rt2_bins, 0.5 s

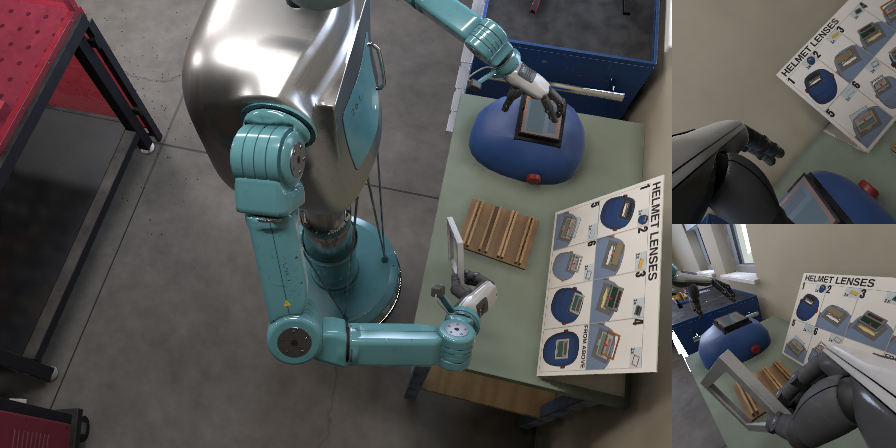R 368 -223 1068, -43 58 -69, 86 50 -12, 0, tips 15 39 123, 21 52 125, 4 51 125. L 465 217 1063, 22 -5 -98, -96 18 -22, 96, tips 15 12 123, 21 -104 125, 4 -106 125. Base. Camera 275 -651 2244, -15 38 -91, 97 24 -6

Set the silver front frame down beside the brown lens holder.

0 128 151 111 143 182 87 255 128 128 128 128 128 128 128 128 128 118 93 134 124 131 125 0 128 128 128 128 128 128 128 128 128 128 128 128
